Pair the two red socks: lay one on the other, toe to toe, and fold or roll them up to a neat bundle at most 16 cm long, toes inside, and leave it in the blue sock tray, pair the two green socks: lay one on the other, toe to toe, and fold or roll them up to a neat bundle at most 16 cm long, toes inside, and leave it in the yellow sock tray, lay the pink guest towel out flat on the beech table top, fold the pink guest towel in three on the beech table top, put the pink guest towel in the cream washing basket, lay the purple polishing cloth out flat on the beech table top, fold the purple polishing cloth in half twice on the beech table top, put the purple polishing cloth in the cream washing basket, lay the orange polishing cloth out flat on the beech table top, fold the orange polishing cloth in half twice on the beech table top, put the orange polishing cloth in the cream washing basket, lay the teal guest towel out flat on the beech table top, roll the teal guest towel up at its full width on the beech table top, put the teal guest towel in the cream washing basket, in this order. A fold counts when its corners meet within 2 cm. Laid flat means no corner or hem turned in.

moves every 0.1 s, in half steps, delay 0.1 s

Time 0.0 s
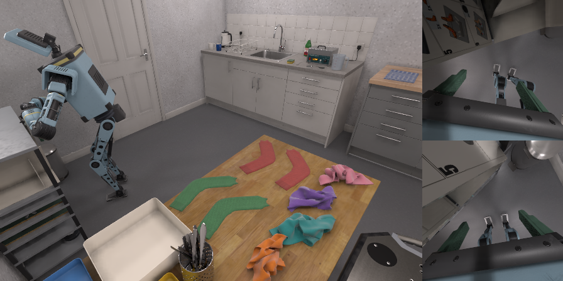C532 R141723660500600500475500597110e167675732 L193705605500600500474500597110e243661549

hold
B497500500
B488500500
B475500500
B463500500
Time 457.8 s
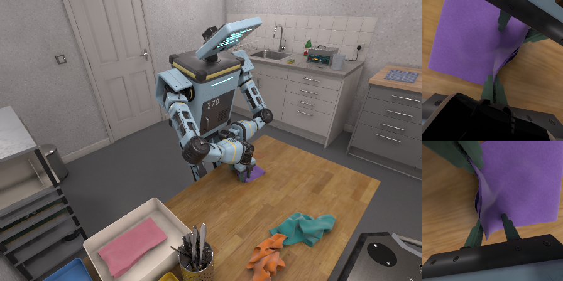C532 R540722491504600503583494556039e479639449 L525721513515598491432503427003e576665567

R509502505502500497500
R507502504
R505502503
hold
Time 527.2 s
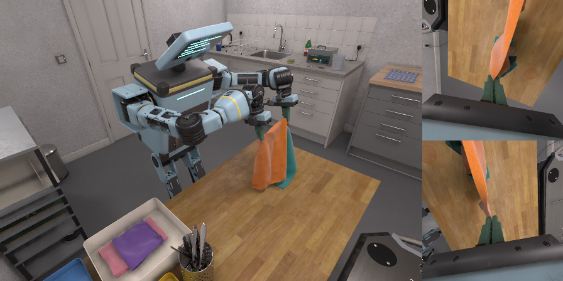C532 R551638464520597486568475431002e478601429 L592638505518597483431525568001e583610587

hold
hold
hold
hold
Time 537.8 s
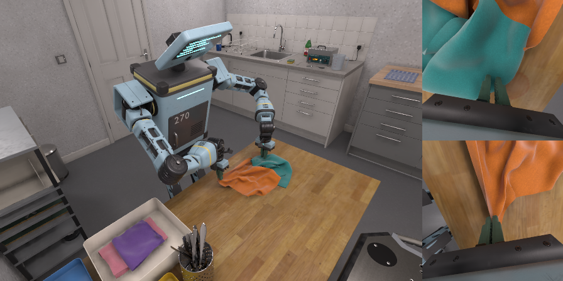C532 R505712482509599494570489429002e456643423 L576720537501600500429500570010e572629605

R493506492501500503500
hold
R498500499499500502500
hold
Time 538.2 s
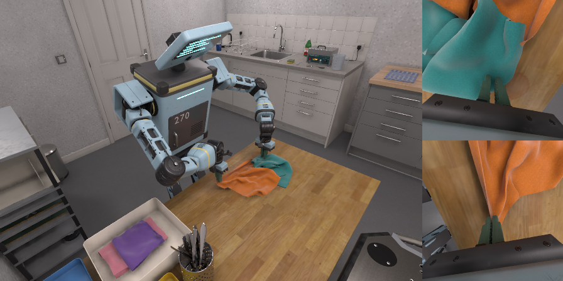C532 R503713481508600495570491429002e455644422 L576720537500600500429500570010e572629605

R499500497
R497500494e503494495
R493500492
R492500491
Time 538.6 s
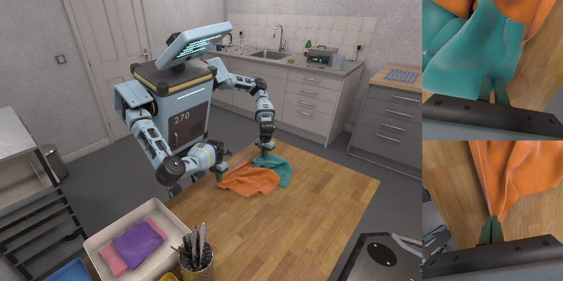C532 R503713481508600495570491429002e455643422 L576720537500600500429500570010e572629605

R492498491 L501510503
R492500491
R491500488
R491500488
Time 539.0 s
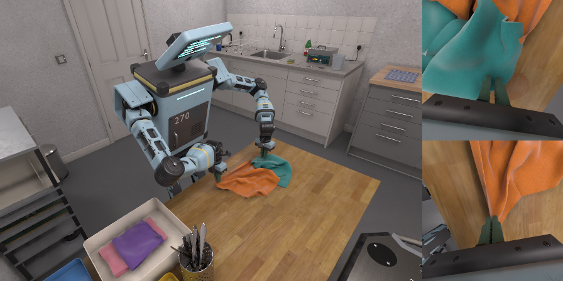C532 R502713480508600495570491429002e454643421 L575720536500600500429500570010e572629605

R489500487
R488500489
R488502489
R487502486
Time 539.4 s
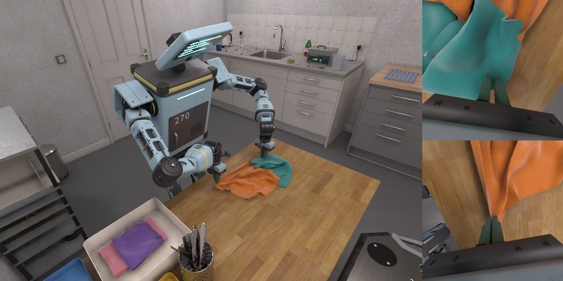C532 R501713478509600495570491429002e452643419 L575720536500600499429500570010e572629605

R487500486
hold
hold
hold
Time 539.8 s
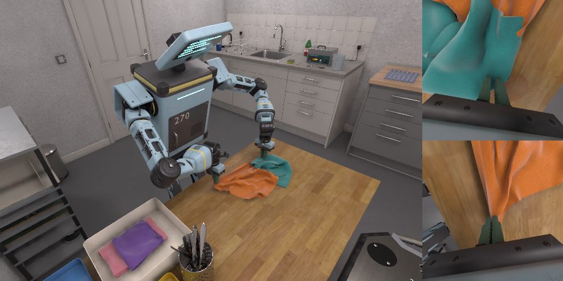C532 R499713477509600495570491429002e451642418 L575720536499600499429500570009e572629605

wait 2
R493502492 L507512508
R492502491
R488502489 L507514511
R488500489
R487500486
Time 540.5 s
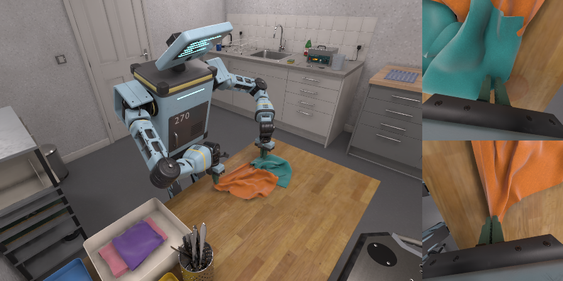C532 R499713477509600496570491430002e450642418 L575720536499600499429501570009e572629605

R487502486
R487502486 L509514512
R487502486
R488502484
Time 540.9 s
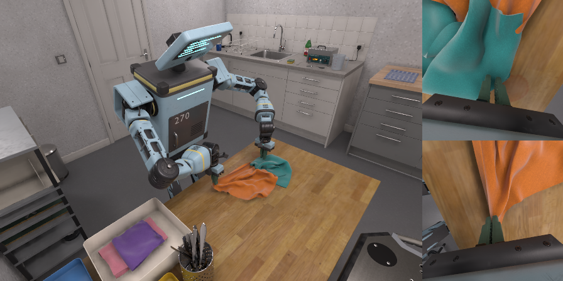C532 R498713476509600496570491430002e449642417 L575720536499600498429501570010e572629605

R487502486
hold
hold
hold
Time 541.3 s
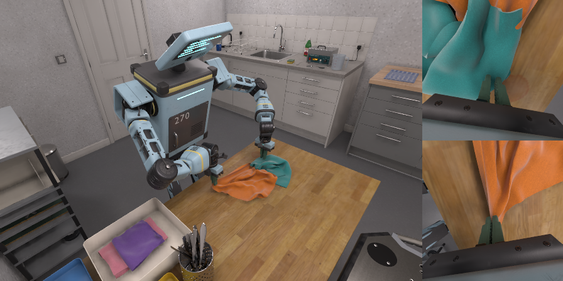C532 R497713475509599496570491430002e448642416 L575720536499600498429501570010e572629605

hold
R491502488 L511516513
R487502486
R486502485 L512518516
R486502485 L513520517
R486500485
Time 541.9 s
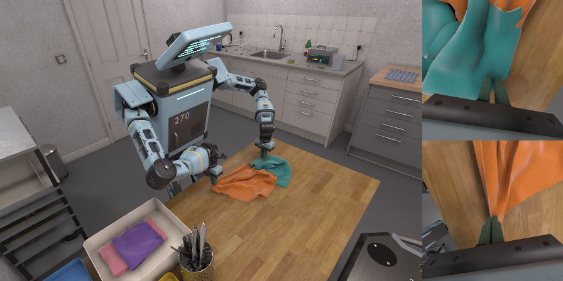C532 R496713474510599496570490430002e447642416 L575721536499600498429501570010e572629605

R485502482
R485502482
R483502481
R482502483
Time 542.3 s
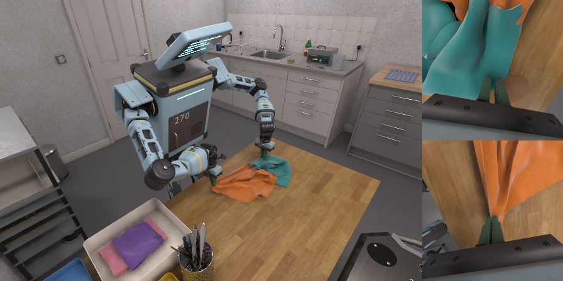C532 R496713473510599496570490430002e446641415 L575721536498600498429501570010e572629605

R482502483 L513518517
R482502483
R484502484
R485502487
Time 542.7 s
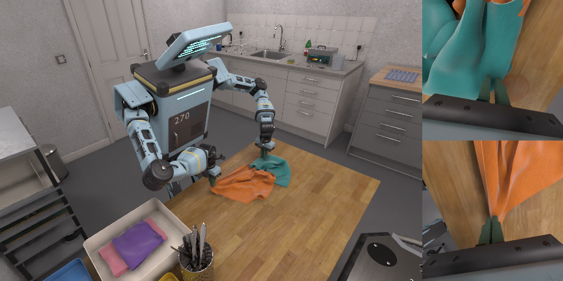C532 R494713472510599496570490430002e444641414 L575721536499600498429501571010e572629605

hold
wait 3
R486502485 L513518517
R484502484 L514520520
R482504483 L516522521
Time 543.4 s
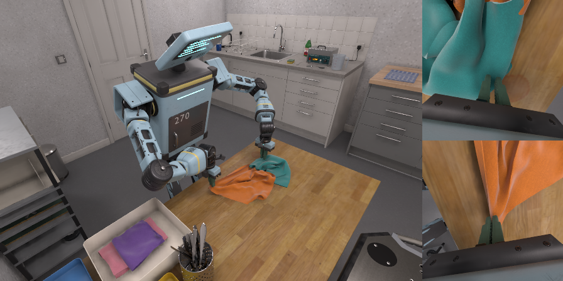C532 R494712472510599496570490430002e444641413 L575721536499600497429501571010e572629605

R482504483
R481504480 L518522522
R481504480
R480504479
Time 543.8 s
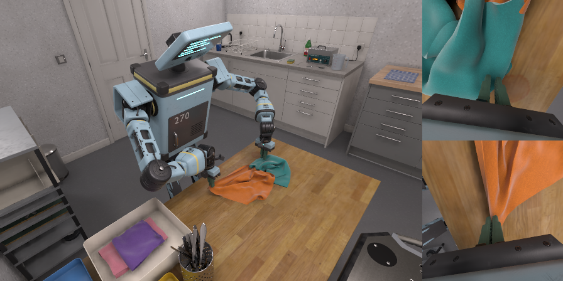C532 R493712471510599497570490430002e442641413 L575721536498600497429501571010e572629605

R480504479
R480504479
R480504482
R482504483
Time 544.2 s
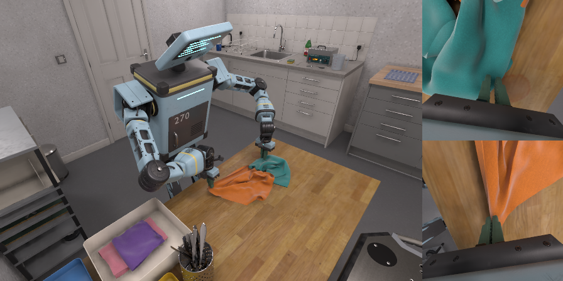C532 R492713470510599497570490430002e441640412 L575721536498600497429501571010e572629605

hold
hold
hold
R494502494 L514518520
R506500506 L512516519
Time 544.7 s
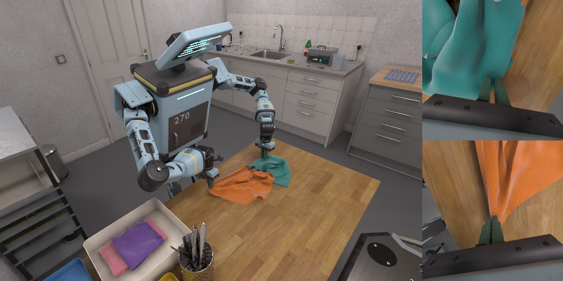C532 R492713470510599497570490430002e441640412 L575721536498600497429501571010e572629605

R518496517e538498518 L511514518
R529494526 L507512516
R535494532 L505510512
R538494534 L500508507
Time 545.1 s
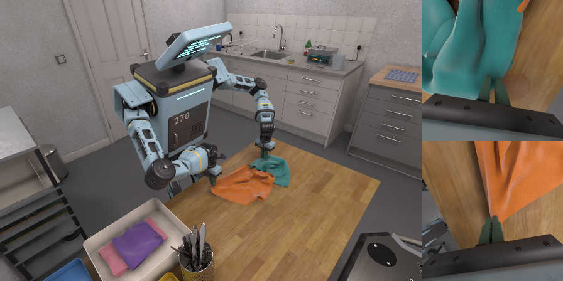C532 R496712473508600495570491429002e448641415 L576721536500600498429501571010e572629605

R535492532 L498506503
R527490525 L499504502503500499504
R522478515499500497500 L497496501498500499500
R519464504499500495500 L498488499493500500500
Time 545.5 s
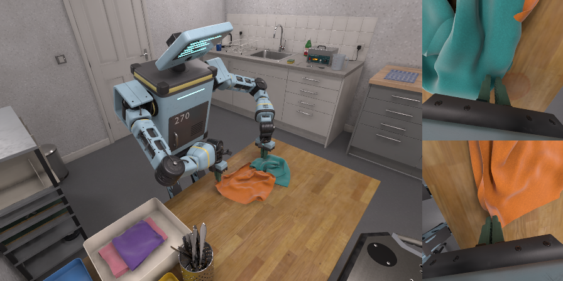C532 R502711479507600494570491429002e455642421 L576721537501600499429501570010e572629605

R520452498499500495500 L498482499490500501497
R522446494498500496500 L499478497490500501500
R526438492498500496500 L499476497489500498504
R528434491499500495500e518458492 L500474496489500498505
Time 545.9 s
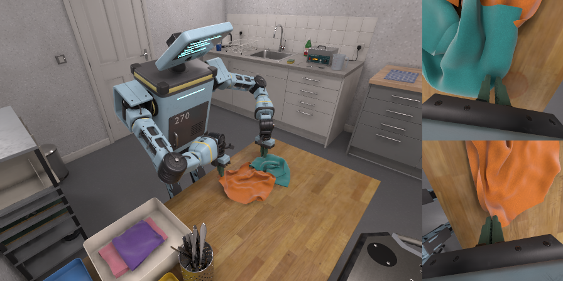C532 R507702480511599493570488430002e458637420 L575718537500600494429504570011e571626608

R534428490499500495500 L499470497490500501500
R538422490498500496500 L500468496490500501500
R543420490498500496500 L499468497488500500500
R547418490499500495500 L498466496488500500503
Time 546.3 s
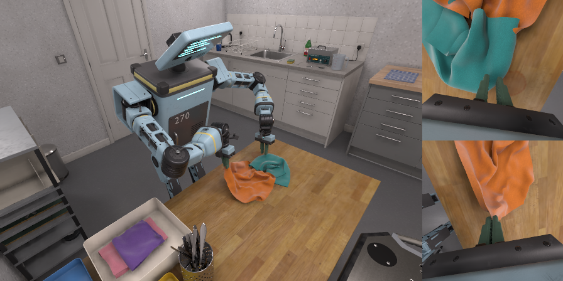C532 R514685477515599492569484430002e462628419 L575711536501599485429511570016e570621612

R552416486499500495500 L497462498490500501500
R554418483499500495500 L499460497490500501500
R558416480499500495500 L500458496488500500500
R558414480498500496500 L500460496488500500503
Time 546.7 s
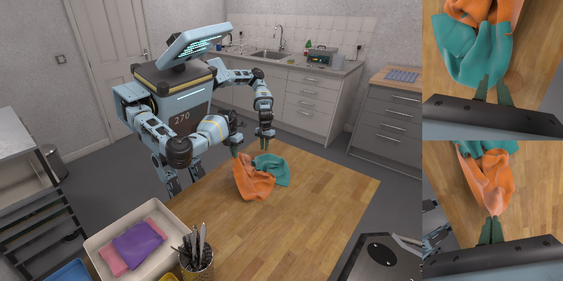C532 R524669475518598491569481430002e467618420 L575704535501598478429516569019e569615617

R559414481497500494500 L502460497490500501500
R560418479497500494500 L501462494490500501500
R558422480499500495500e519446515 L500462493488500500500
R554422478499500495500 L500462493488500500503
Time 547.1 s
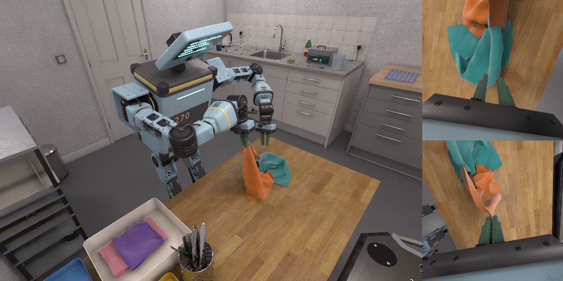C532 R538648470522597489568477430002e472608422 L575694534500595470429522567022e567610620

R549422482497500494500 L501464494489500498500
R546424485497500494500 L500466493488500500500
R539426485497500494500 L500468496490500501500
R534434485497500494500 L499470495490500501503
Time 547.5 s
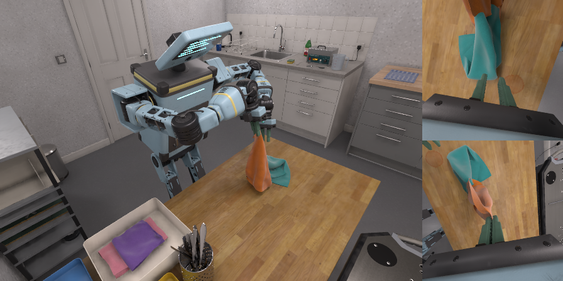C532 R547634467525596488567474431002e476597427 L575687532501593463429527565025e565605624

R530438485 L499472495489500498500
R524442486499500495500 L500474493488500500500
R519446490497500494500 L501476494488500500500
R516454493497500494500 L501480494491500499500
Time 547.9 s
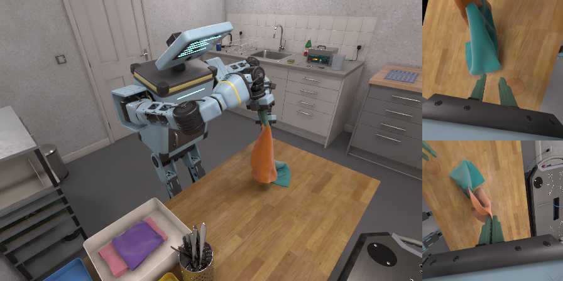C532 R555618463529595486566470431002e478589430 L575680531501589455429533562028e562601626

R509472496 L499490497494500499500
L499498497497500501505
R501500498
hold
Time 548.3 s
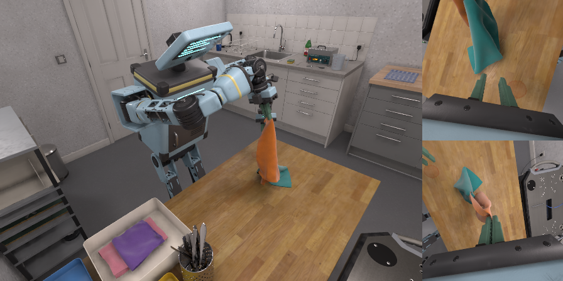C532 R557612462531594485565467432002e478586432 L575677530501587450429536561029e561599627

L500500500500500500497
hold
hold
hold
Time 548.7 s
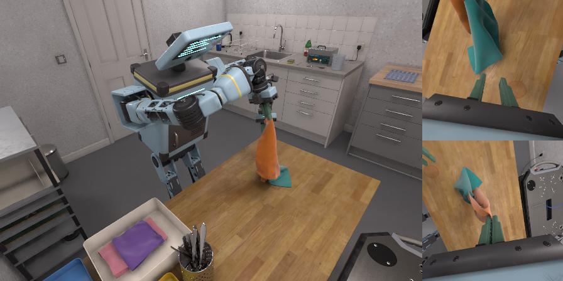C532 R557611462531594485565467432002e478586432 L575677530501587450429535561030e561599627

hold
hold
hold
hold
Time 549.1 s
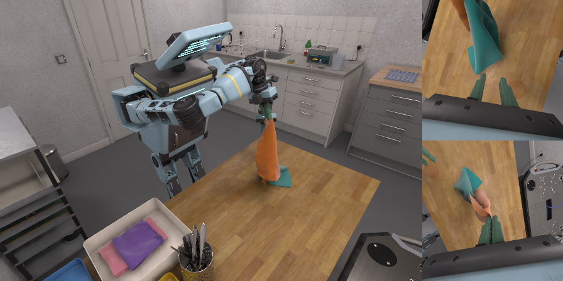C532 R557612462531594485565467432002e478586432 L575677530501587450429535561030e561599627

hold
hold
hold
hold
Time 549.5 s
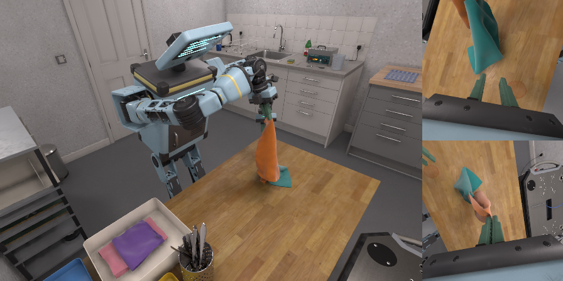C532 R557612462531594485565467432002e478586432 L575677530501587450429535561030e561599627

hold
hold
hold
hold
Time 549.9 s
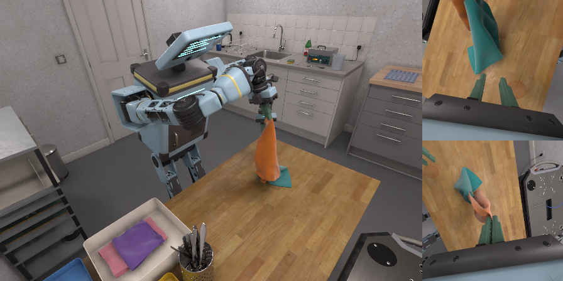C532 R557612462531594485565467432002e478586432 L575677530501587450429535561030e561599627

hold
hold
hold
hold
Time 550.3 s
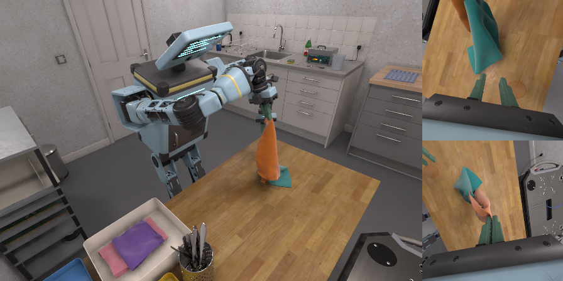C532 R557612462531594485565467432002e478586432 L575677530501587450429535561030e561599627

hold
hold
hold
hold
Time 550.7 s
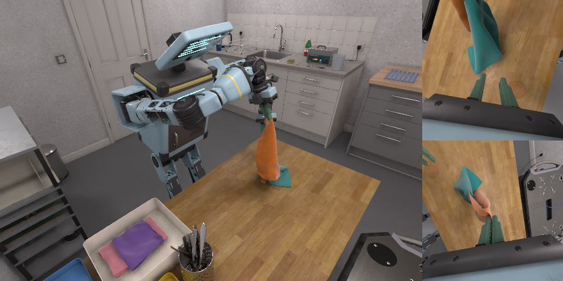C532 R557612462531594485565467432002e478586432 L575677530501587450429535561030e561599627

hold
hold
hold
hold
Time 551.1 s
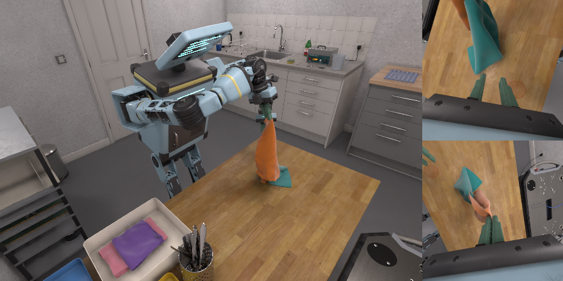C532 R557612462531594485565467432002e478586432 L575677530501587450429535561030e561599627

hold
hold
hold
hold
hold
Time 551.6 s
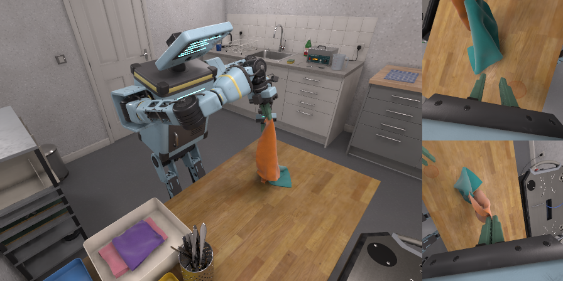C532 R557612462531594485565467432002e478586432 L575677530501587450429535561030e561599627

hold
hold
hold
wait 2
L495498493494498499500
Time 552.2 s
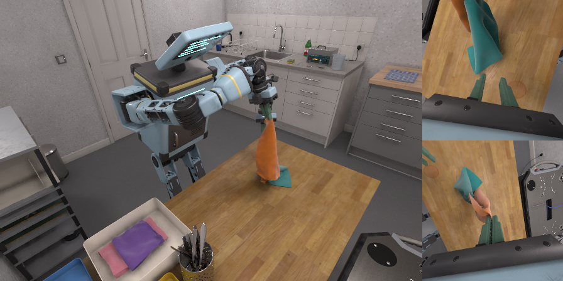C532 R557612462531594485565467432002e478586432 L575677530501587450429535561030e561599627

L490498485488496497504
L484496479485496498500
L484496475482494499500
L482494471479492497500
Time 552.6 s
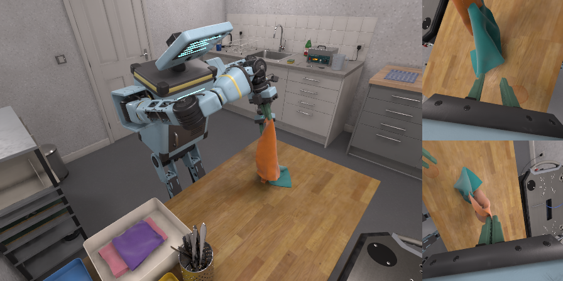C532 R557612462531594485565467432002e478586432 L574676527503583444428541556034e561599628

L481494468477492496500
L479494469476492498500
L479494469476492498500
L480492470477492496504
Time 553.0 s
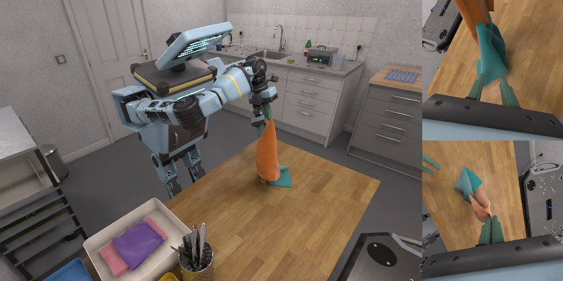C532 R557612462531594485565467432002e478586432 L570675521508573432426550545034e561600627

L482492471477492496500
L482492471479492497500
L483492474479494497500
L484492472477492496500
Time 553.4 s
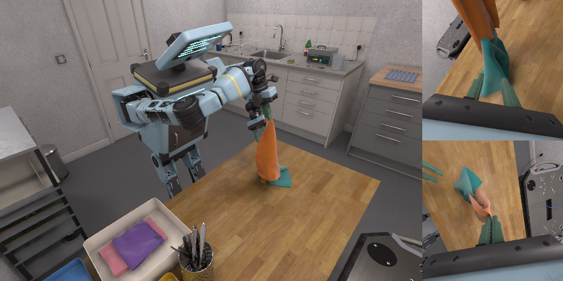C532 R557612462531594485565467432002e478586432 L565674514514560421425558531038e563604626

L480492470476492498500
L480492467474492497500
L480490467474492497500e520534470
Re498494499 L480490467474492497504
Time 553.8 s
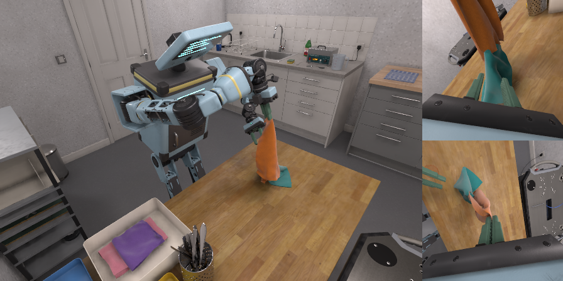C532 R557612462531594485565467432002e478586432 L562672509519548414425564519038e565610622

L481486468474492497500
L483488474477492496500
L484496479483494497500
L488494481485494498500
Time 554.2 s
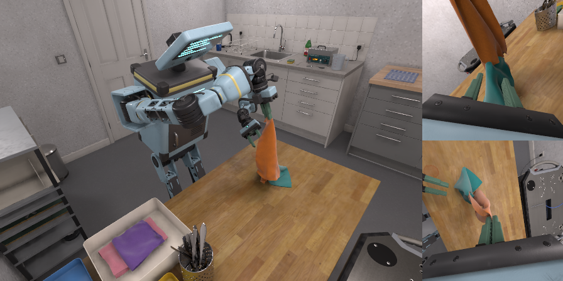C532 R557611462532594485565467432002e478585432 L558670502525531408426567502042e569618615

L493494489489496498500
L496498495494498499503
hold
hold
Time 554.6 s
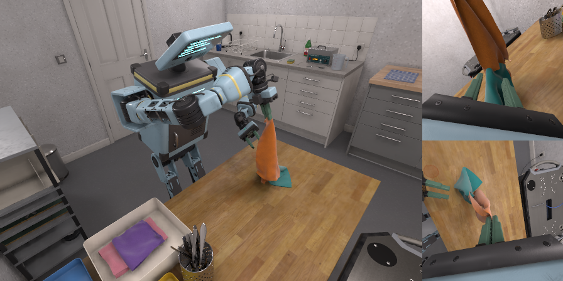C532 R557612462531594485565467432002e478585432 L555669499529521407427568492042e570622612

L500500500500500500495
hold
hold
hold
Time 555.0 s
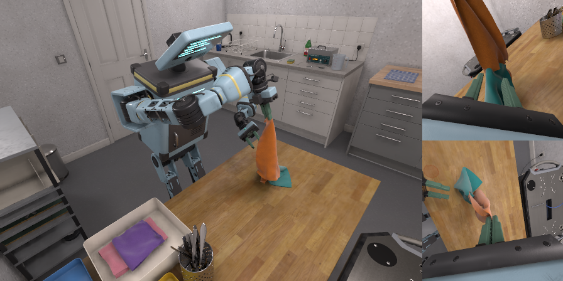C532 R557612462531594485565467432002e478585432 L555669499529521407427568492040e570622612

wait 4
L505500503510506506505
L509500508519510511503
L514496512522512515500
L515494513522512515500
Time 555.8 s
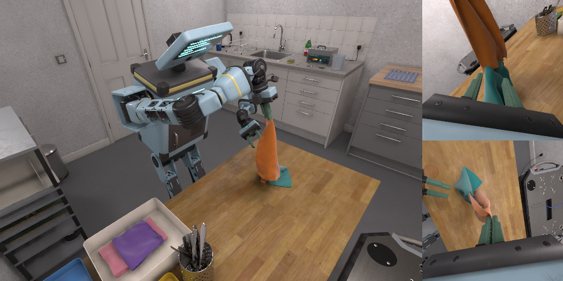C532 R557612462531594485565467432002e478585432 L557669500523530408424565502043e570619614

L519492511522512515500
L521492508520510514504
L520494505519510511500
L519496504516508509500
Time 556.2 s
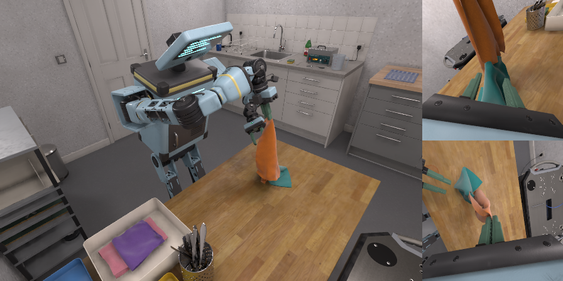C532 R557612462531594485565467432002e478585432 L560668502513544411419556516047e568610619

L517498503513506510500
L518500501513506510500
L520500498513508510500
L519500495512508507505
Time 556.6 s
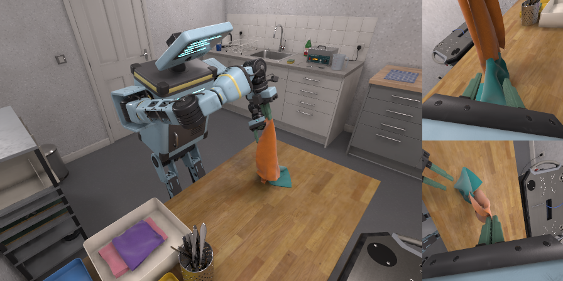C532 R557612462531594485565467432002e478585432 L564667503505554416416548526047e567608620

L517502494514506508504
L519506490516508512500
L520508486518510513500e523490467
L518512480520512514500
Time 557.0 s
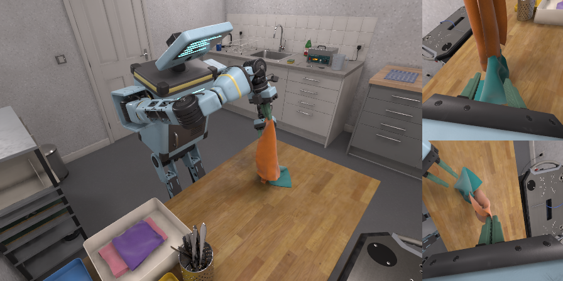C532 R557612462531594485565467432002e478585432 L569668501495563423415538536051e570607617

L517514478520512514503
L510518478522512515500
L507516481522512515500
L503516483522512515500
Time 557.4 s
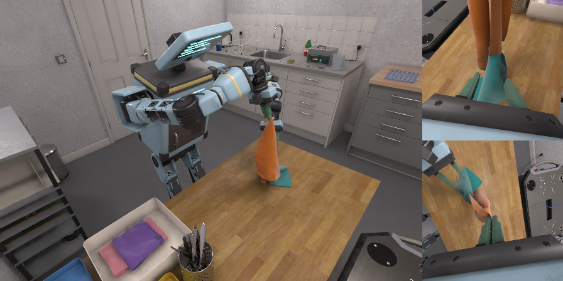C532 R557612462531594485565467432002e478585432 L572671497484572433415524547054e576605607

L500518484523512513504
L495520488523510513500
L493518492520510514500
L493512496513508510500
